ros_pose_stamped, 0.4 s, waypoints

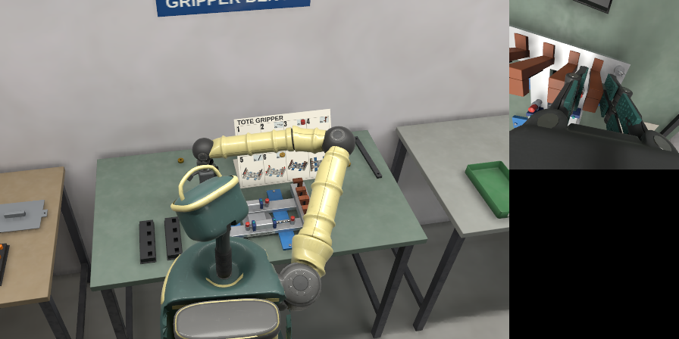R 611 43 122, 0 -1 -100, 100 9 0, 32. Base. Camera -804 13 1568, 73 -8 -68, -9 -100 2
pose: {position: {x: 0.6111, y: 0.0428, z: 0.1219}, orientation: {x: 0.675, y: 0.738, z: -0.002, w: 0.003}}
gripper: {position: 0.0319}
base: {forward: 0.0000, left: 0.0000, turn_left: 0.000}

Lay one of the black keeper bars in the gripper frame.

pose: {position: {x: 0.6115, y: 0.0423, z: 0.1385}, orientation: {x: 0.676, y: 0.736, z: -0.001, w: 0.003}}
gripper: {position: 0.0324}
base: {forward: 0.0001, left: 0.0001, turn_left: 0.001}
